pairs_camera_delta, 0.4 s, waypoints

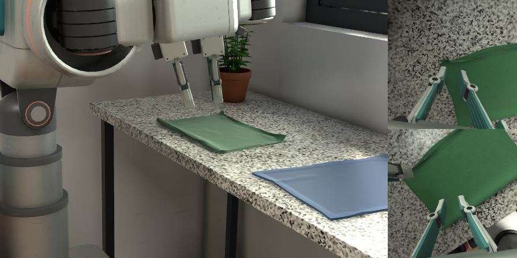R -16 -75 1654, 26 91 33, 10 32 -94, 27. L 63 -92 1772, 13 94 31, 10 30 -95, 28. Camera 443, 3 -96 -26

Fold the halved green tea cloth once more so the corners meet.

R: position x=-57 y=-4 z=+64 rotation rx=-0.8 ry=-20.5 rz=-11.7 | L: position x=-18 y=+1 z=+10 rotation rx=-0.3 ry=-21.3 rz=-9.2
